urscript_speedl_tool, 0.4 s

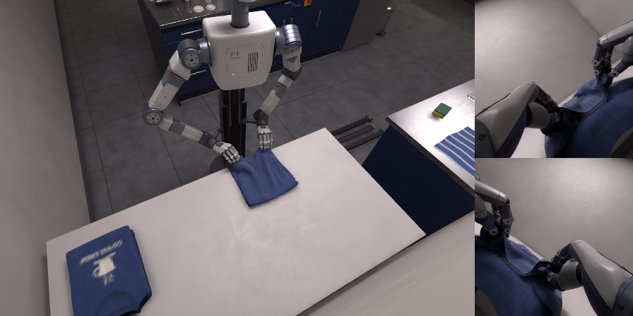R -6 1129 809, 64 57 -51, 45 -82 -36, 4, tips 16 38 124, 21 58 126, 4 57 125, -12 51 122, -27 53 109. L 137 1129 884, 5 58 -82, -3 82 57, 0, tips 14 -39 125, 20 -53 126, 3 -51 126, -12 -47 121, -28 -49 110. Base. Camera 1183, 0 81 59, 100 0 0

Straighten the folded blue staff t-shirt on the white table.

speedl(in_tool([-0.014, -0.020, -0.011, -0.04, -0.04, 0.03]), a=5) # right
rq_move(255) # right
set_thumb([0.000, 0.000, 0.000]) # right
set_index([0.000, 0.000, 0.000]) # right
set_middle([0.000, 0.000, 0.000]) # right
set_ring([0.000, 0.000, 0.000]) # right
set_little([0.000, 0.000, 0.000]) # right
speedl(in_tool([-0.018, 0.021, -0.013, 0.01, -0.01, -0.02]), a=5) # left
rq_move(255) # left
set_thumb([0.000, 0.000, 0.000]) # left
set_index([0.000, 0.000, 0.000]) # left
set_middle([0.000, 0.000, 0.000]) # left
set_ring([0.000, 0.000, 0.000]) # left
set_little([0.000, 0.000, 0.000]) # left
set_base([0.000, 0.000, 0.000])
